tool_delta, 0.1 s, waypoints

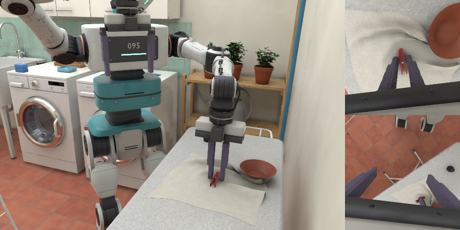R -132 179 889, 0 100 0, 91 0 42, 128. L 133 449 721, -1 100 -3, 93 0 -36, 22. Camera 1345, 0 35 94, 100 -1 0

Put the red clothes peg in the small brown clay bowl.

R500500500 L500500500500500499484
